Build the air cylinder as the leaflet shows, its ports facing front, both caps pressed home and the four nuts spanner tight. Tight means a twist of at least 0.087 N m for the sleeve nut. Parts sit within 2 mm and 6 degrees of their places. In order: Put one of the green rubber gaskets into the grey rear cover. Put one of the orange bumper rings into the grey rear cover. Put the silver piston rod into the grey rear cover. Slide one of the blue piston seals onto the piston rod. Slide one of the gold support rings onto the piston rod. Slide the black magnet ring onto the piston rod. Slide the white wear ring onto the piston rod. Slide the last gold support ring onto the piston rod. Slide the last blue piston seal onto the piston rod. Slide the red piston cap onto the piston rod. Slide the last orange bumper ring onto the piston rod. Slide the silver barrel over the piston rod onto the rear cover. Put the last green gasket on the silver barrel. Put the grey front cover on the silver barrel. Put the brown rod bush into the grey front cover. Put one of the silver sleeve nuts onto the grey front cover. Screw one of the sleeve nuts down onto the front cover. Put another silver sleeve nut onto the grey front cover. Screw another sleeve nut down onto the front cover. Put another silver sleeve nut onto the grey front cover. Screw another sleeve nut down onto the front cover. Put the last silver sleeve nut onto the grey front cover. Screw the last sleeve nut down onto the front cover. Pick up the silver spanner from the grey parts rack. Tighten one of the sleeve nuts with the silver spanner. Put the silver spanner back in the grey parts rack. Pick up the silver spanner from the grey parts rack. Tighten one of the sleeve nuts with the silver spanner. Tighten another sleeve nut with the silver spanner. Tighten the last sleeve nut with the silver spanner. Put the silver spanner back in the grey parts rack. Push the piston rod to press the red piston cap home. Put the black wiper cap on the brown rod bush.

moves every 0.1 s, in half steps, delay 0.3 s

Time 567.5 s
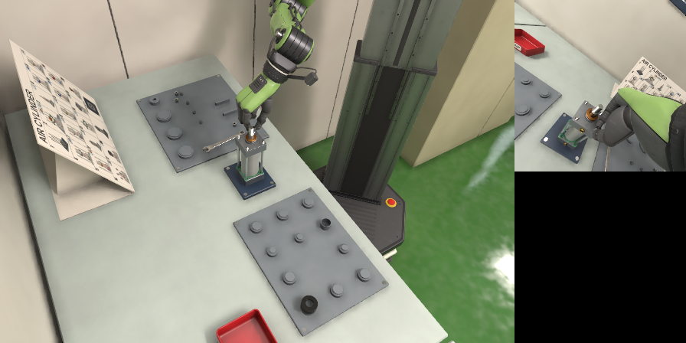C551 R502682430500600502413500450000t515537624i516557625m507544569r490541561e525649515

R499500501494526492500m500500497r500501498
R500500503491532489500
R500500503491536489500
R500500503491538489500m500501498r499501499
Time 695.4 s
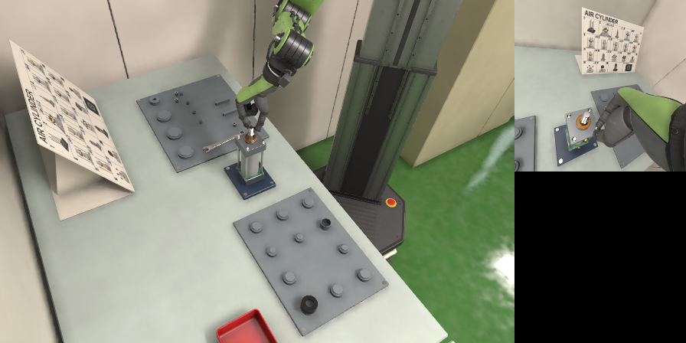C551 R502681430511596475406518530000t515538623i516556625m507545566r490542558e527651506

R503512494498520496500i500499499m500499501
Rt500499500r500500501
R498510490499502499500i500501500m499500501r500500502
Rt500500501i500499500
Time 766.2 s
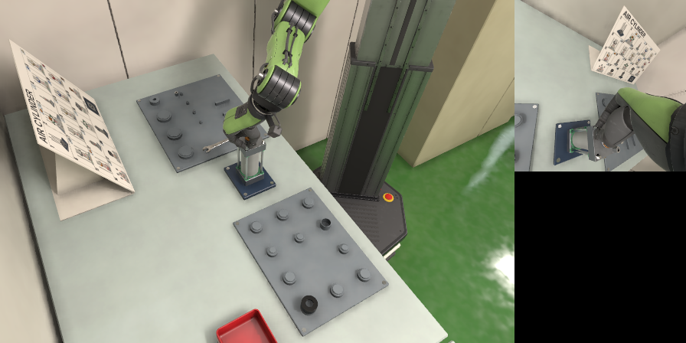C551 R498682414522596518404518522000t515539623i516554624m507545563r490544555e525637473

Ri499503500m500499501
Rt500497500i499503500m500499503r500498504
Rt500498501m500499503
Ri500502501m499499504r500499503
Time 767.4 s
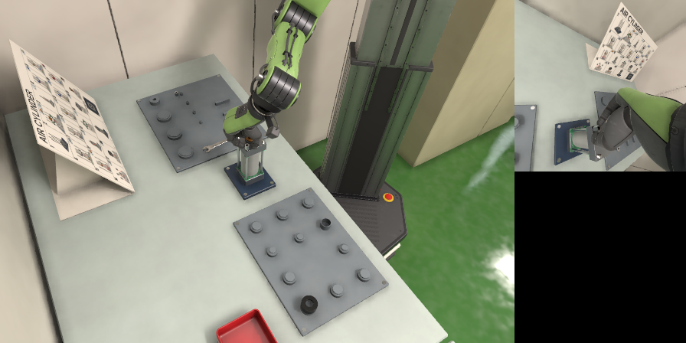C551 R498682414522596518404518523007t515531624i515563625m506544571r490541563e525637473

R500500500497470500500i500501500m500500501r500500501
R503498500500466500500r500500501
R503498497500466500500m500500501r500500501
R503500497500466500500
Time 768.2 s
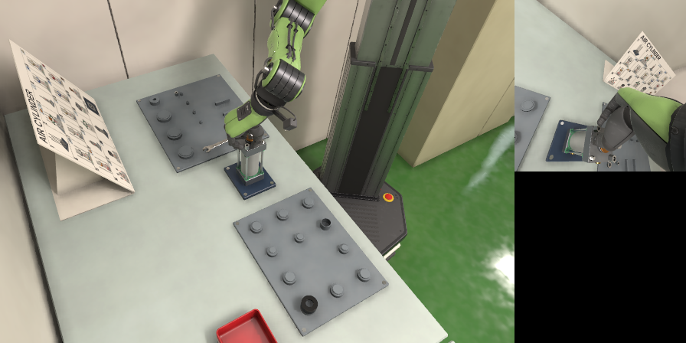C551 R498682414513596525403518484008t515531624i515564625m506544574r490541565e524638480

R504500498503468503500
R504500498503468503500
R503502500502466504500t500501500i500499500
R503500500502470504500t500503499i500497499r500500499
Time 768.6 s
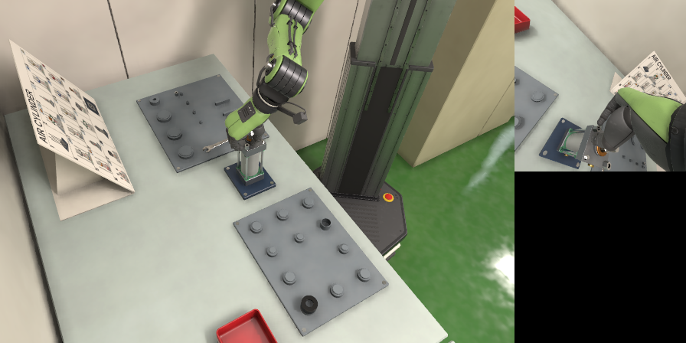C551 R498682414505596529409517461008t515531624i515564625m506544574r490541566e524638484

R503502500503478503500t500500501i500499500r500499500
R501502499501488501500t500502500i500498500
R501502499t500506499i501494499m500500498r500500498
Rt499500500i500499500m500500499r500500499
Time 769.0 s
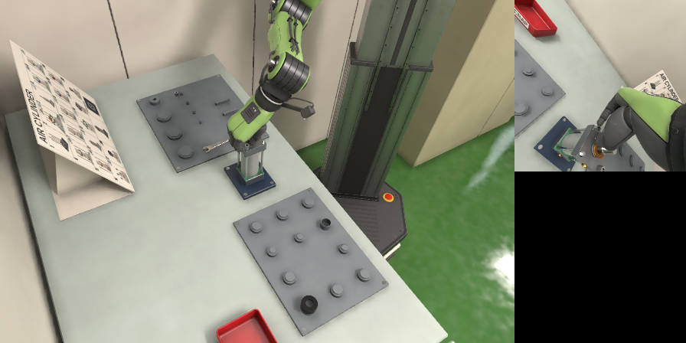C551 R498682415497595531418515445006t516532624i516562625m507544574r490541566e523638487

R500500500500500500500t499500500i499502500m500500501r500500501
Rt500501500i500499500r500500501
Rt501507498i501493498m500500499r500501499
Rt501511497i502488497m500500497r500500497
Rt501510497m500500497r500500497
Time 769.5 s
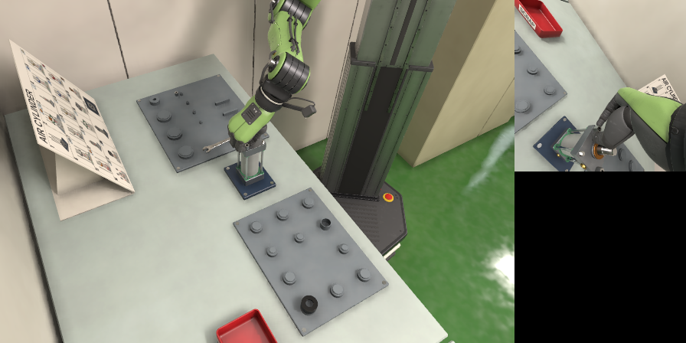C551 R498682414495595531420515442004t515534624i516561625m507544574r490540566e523638488

R501498501500506500500t501510497i502490497m500500497r500500497
R501498501499512499500t501511497i501490497m500500497r500500497
R500500500498520496500m500500497r500500497
R500500500498528496500i502489496m500500497r500500497
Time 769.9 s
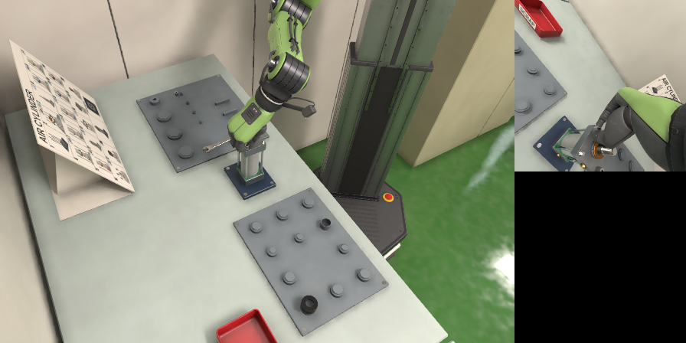C551 R498682414495595531420515442000t515537624i516558625m507544571r490540563e523638488

R499500501496534496500
R497500500497534497500m500500497r500501497
R497500500497534497500
R500500500497534497500m500500497
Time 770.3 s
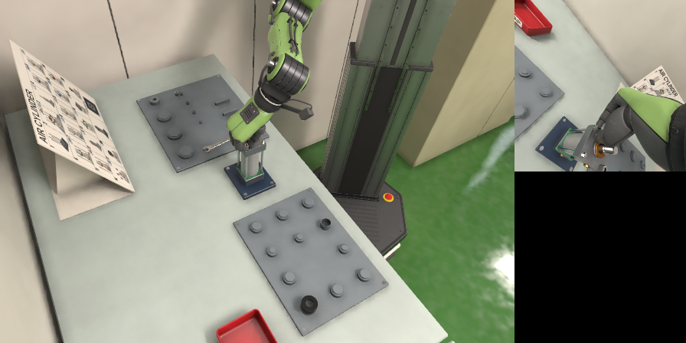C551 R498682414503595530412516455000t515537624i516558625m507544567r490540559e524638485

R500498500499534499500m500501498r500501499
R499500501500534497500
R499500501500534500500
R499500501500534500500
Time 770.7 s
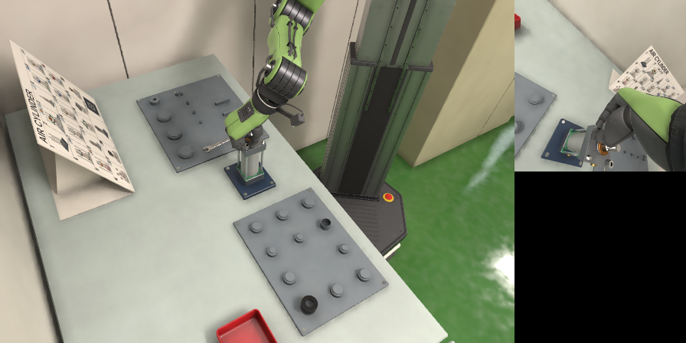C551 R498682414512596525404517478000t515537624i517558625m507544564r490541557e524638481

R500500500500534500500
R500500500500534500500t502509497m500500499r500501500
R501500501501530501500t502508497i501492497
R501500501503524500500i500493498
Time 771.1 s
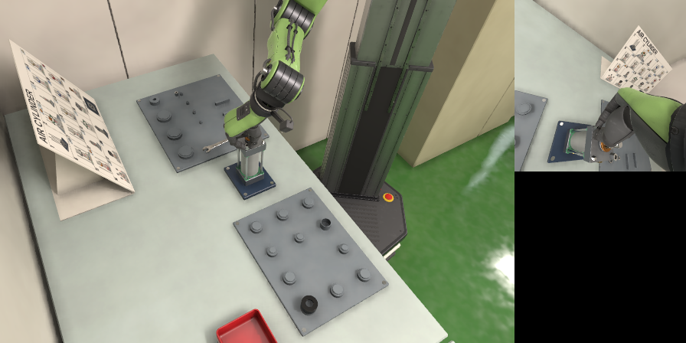C551 R498682414518596521402518503000t515540623i517554624m507545563r490542556e525637476

R501502501501514501500t500502499i500497499m500500501
Rt500498500i500501500m500500502r500499501
R501502501500500500500t500496500i500503500
Rt500494501i499505501m500499503r500499503
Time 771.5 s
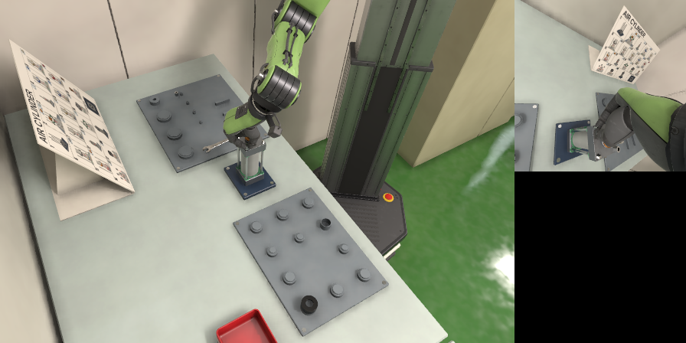C551 R498682414522596518404518521000t515540623i517554624m507545563r490543556e525637473

R501502499m500499503r500499503
Rt500496501i499503501m499499505r500499505
Ri500503500
hold
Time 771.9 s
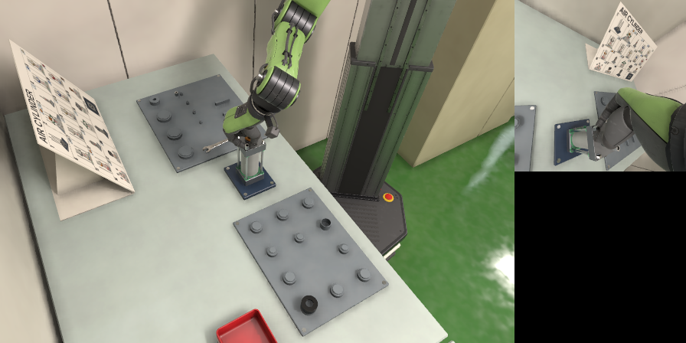C551 R498682415522596518404518523002t514534624i516559625m507544566r490542558e525637473

Rt501499500i500502500m500500502r500499502
hold
R501500499500494500500m500500502
R501498499500486500500r500500501
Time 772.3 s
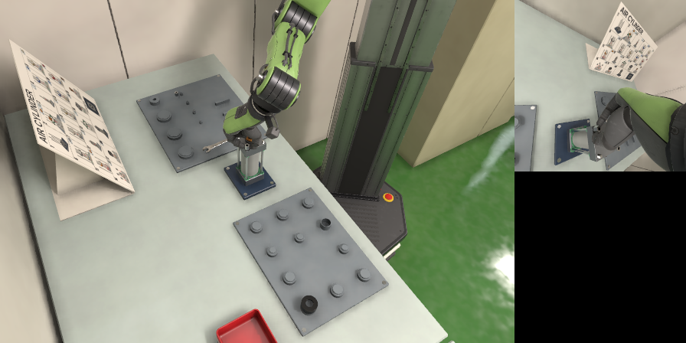C551 R498682414522596518404518523006t514532624i516561625m506544570r490541562e525637473

R500498500497478500500
R501500499497470500500t500499500i499501500m500500501r500500501
R503500500500466500500r500500501
R503498500500466500500m500500501r500500501
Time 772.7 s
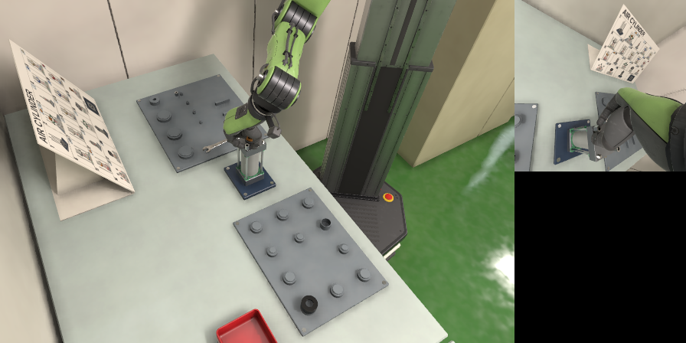C551 R498682414521596519403518516007t515531624i516563625m506544572r490540564e525637475

R501500499500466500500m500500501r500500501
R503500497501466501500
R503500497501466501500
R503500497501466501500
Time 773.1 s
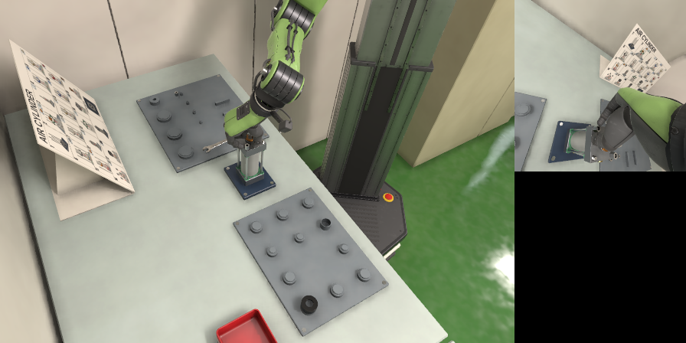C551 R498682415516596523402518493008t515530624i515564625m506544573r490540565e524637479

R503500500503466503500
R503500500503468503500
R503500500503468503500
R503502500503468503500t500501500
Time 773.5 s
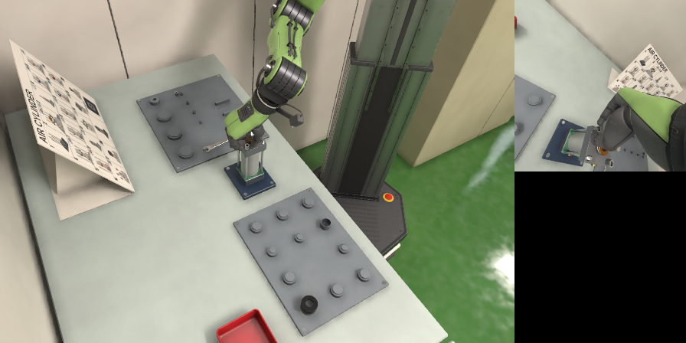C551 R498682414508596528406517469008t515530624i515564625m506544574r490540566e524638483

R504502498502472504500t500502500i500499500
R503502500503478503500t501506499i501495499m500500499r500500499
R503502500501486501500t501511497i502490497m500500497r500500497
R501500499t499499500i499502500m499500500r500500499
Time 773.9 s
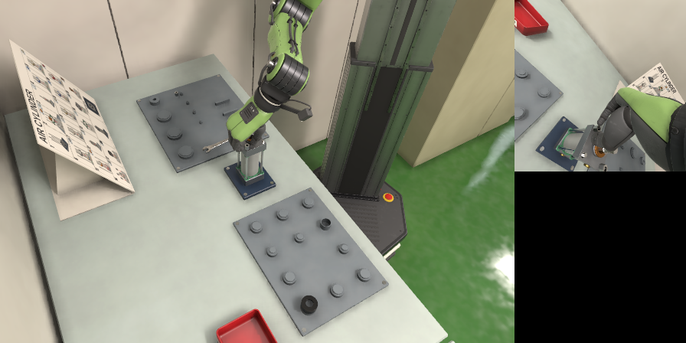C551 R498682414499595531416516449008t515531624i515564625m507544574r490540566e524638487

Rt499498501i499502501r500500501
R500498500500500500500t500503499i500497499m500499500r500500501
Rt501510497i502490497m500500497r500500497
R500500500t501511497i502490497r500500497
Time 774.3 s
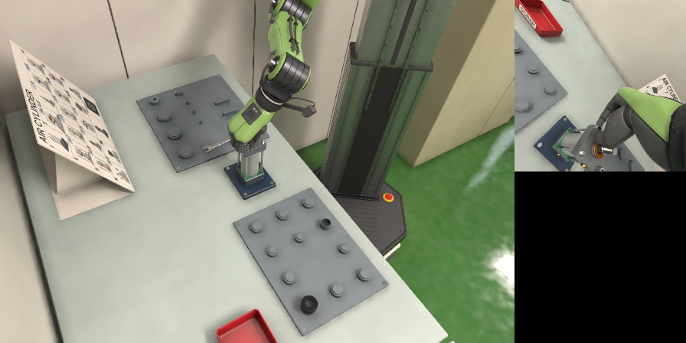C551 R498682414495595531420515442001t515536623i516560624m506544572r490540564e524638488

Rm500500497r500500497
Rm500500497r500500497
R501500499499506499500i501492498m500500497
R500500500499512499500t501509497m500500497r500501497
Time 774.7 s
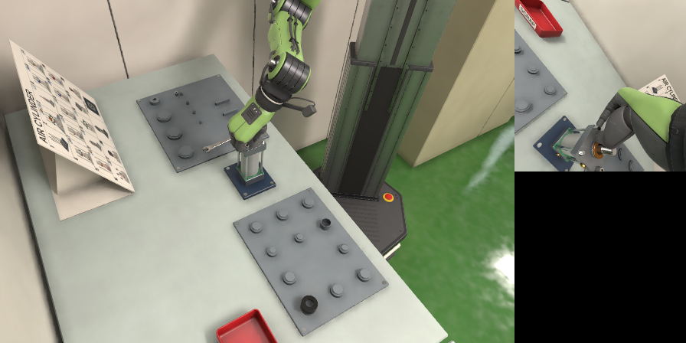C551 R498682414495595531420515442000t515537623i516558624m506544570r490540562e523638488

R500500500498520496500i501491497m500500497r500501497
R497500500498528496500
R497500500498534496500t501510497m500500497r500501498
R499500501497534497500
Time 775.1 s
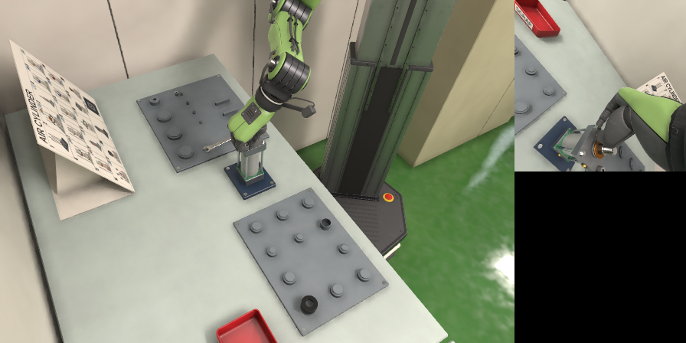C551 R498682414498595531417515446000t515537623i516558624m506544567r490541558e524638487

R499500501497534497500
R499500501497534497500m500501499r500501500
R499500501499534499500
R499500501499534499500
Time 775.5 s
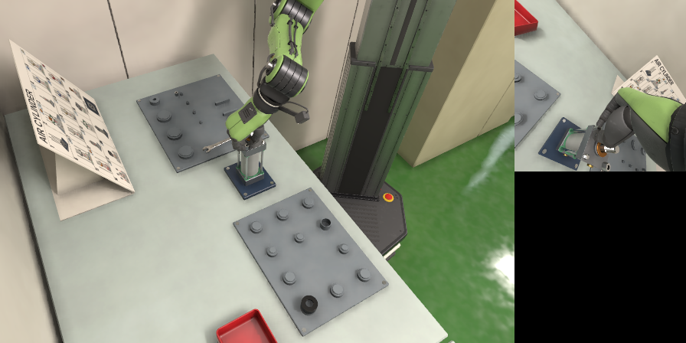C551 R498682414507596528407517467000t515537623i516558624m506544563r490542556e524638483

R499500501499534499500
R499500501500534500500
R499500501500534500500
R499500501500534500500
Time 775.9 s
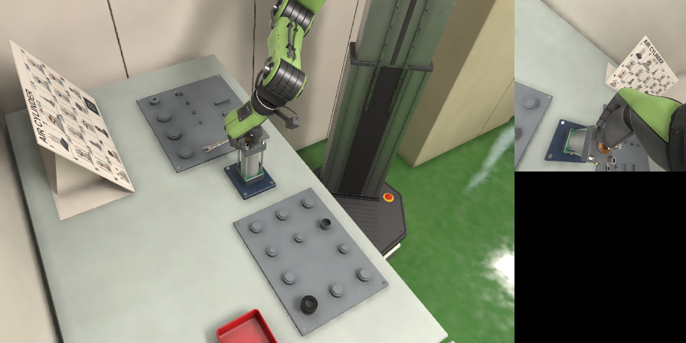C551 R498682414515596524402518490000t515537624i516558624m506545563r490543556e525637479

R499500501503530500500
R500500500503524500500t501507497i501493498m500500501
R500500500500514500500t501501499i500499500
Rt500495501i499503501r500500501
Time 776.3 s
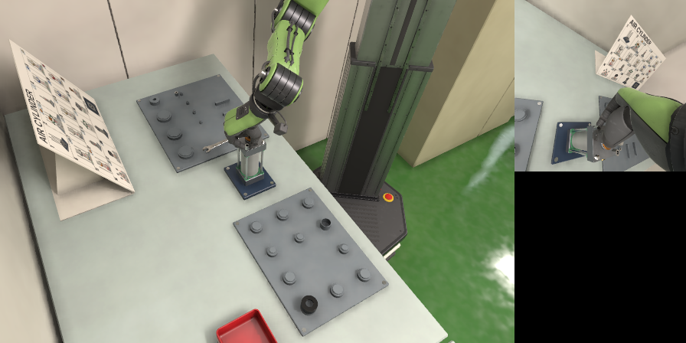C551 R498682414520596519403518515000t515539623i516556623m506545563r490543556e525637474

R501500501500500500500t500493501i499506501m500500501
Rm500499501r500499502
Rt500496501m500499504r500498504
Rt500497501i499502501m500500506r500499505
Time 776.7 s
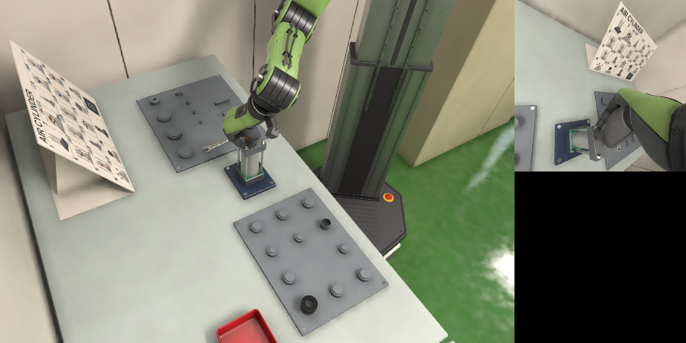C551 R498682414522596518404518523000t515537623i516557624m506545564r490543557e525637473

Rm500500506r500499505
Ri499501500m500500505r500499504
Ri500501500
Rm499500502r500500502
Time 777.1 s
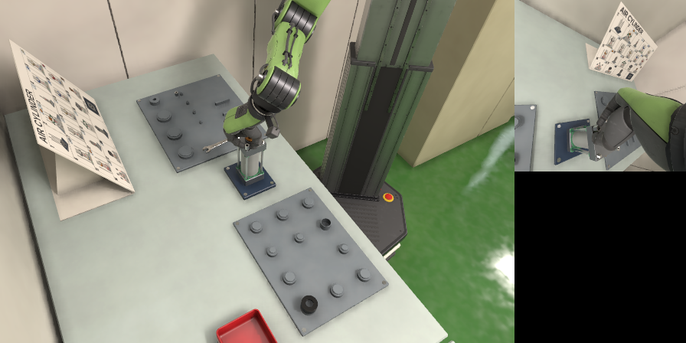C551 R498682414522596518404518523007t515531624i515562625m507544569r490541561e525637473

hold
R501500499500494500500m500500501
R501500499499486499500m500500501
R500500500499478499500
R500500500499470499500
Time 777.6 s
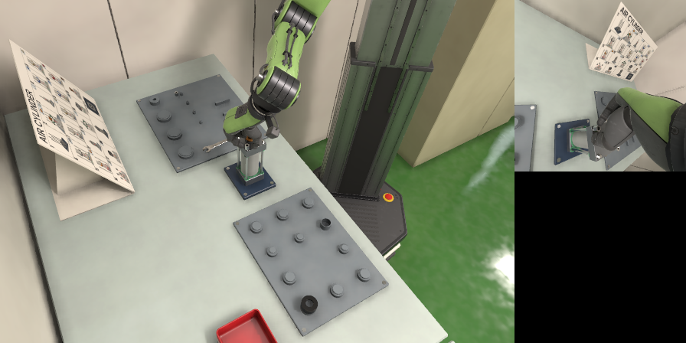C551 R498682415522596518404518523008t515531624i516563625m506544573r490540565e525637473

R503500500500466500500t500499500r500500501
R503500497500466500500
R501500499500466500500
R501500499500466503500
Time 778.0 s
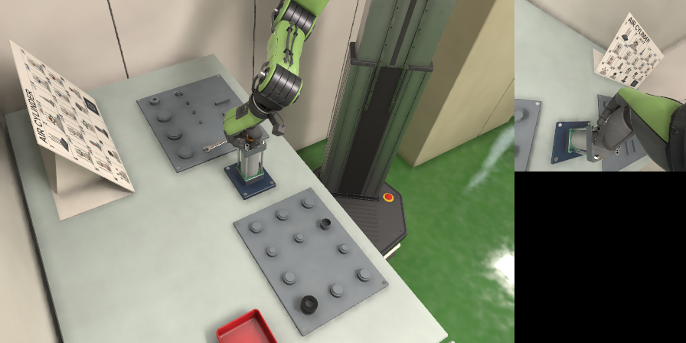C551 R498682415519596521402518505008t515530624i515563625m506544574r490540565e525637477

R503500500501466501500
R504500498501466501500
R503500497501468501500
R501500499503468503500
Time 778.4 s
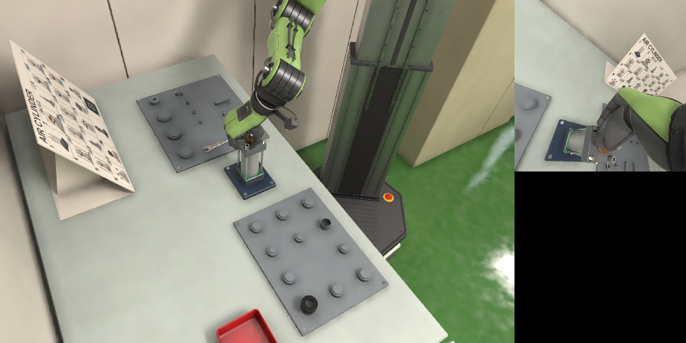C551 R498682415512596526403518481009t515530625i515563625m506544574r490540566e524638481

R503500500502468504500
R503500500502466504500t500502500i500499500
R504500498503472503500t500504499i500497499r500500499
R503502500503478503500t501508498i501493498m500500498r500500498
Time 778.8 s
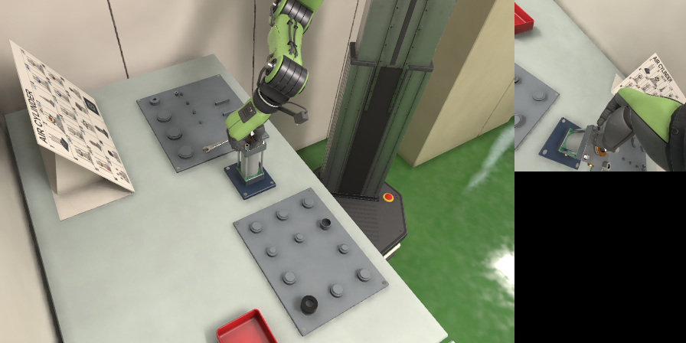C551 R498682414504595529411516459009t515530625i515563625m506544574r490540566e524638485

R503502500501486501500t501512497i501489497m500500497r500500497
Rt501510497i501490497m500500497r500500497
Rm500500497r500500497
Rt501508497m500500497r500500497
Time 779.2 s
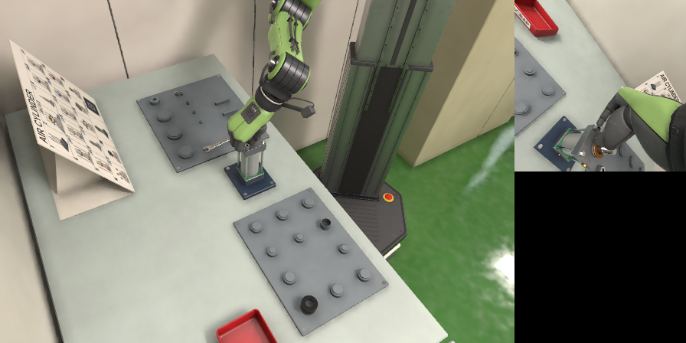C551 R498682414496595531420515443001t516535623i516560624m506544573r490540565e523638488

Rm500500497r500500497
Rt501508497i502491497m500500497r500500497
R501500499500506500500t501508498m500500497r500501497
R500500500500512497500
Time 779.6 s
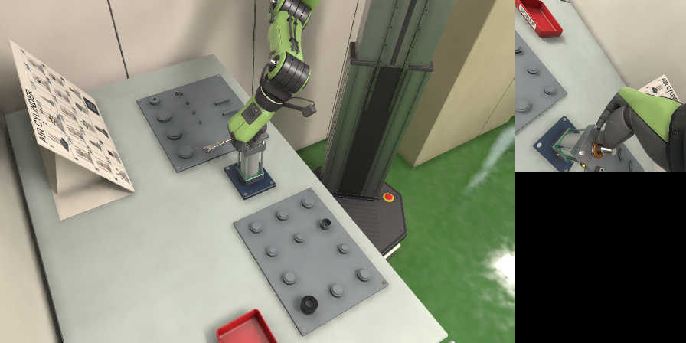C551 R498682414495595531420515442000t515536623i516558624m506544569r490541561e523638488

R500500500498522496500i501491497m500500497r500501498
R499500499496528496500
R499500499496532496500
R499500501498534496500t501509497m500501499r500501499
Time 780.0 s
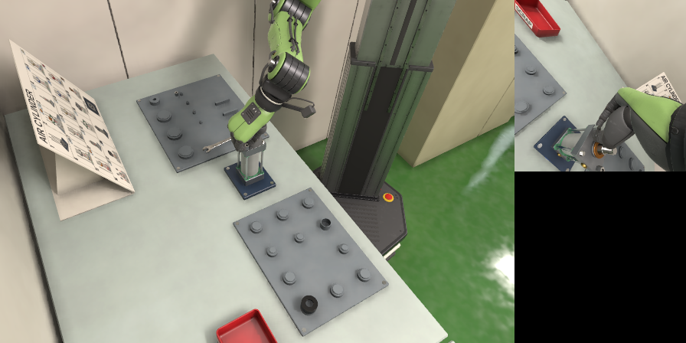C551 R498682414498595531417516446000t516537623i517558624m506544565r490541558e524638486

R499500501498534496500
R499500501497534497500
R499500501499534499500
R499500501499534499500
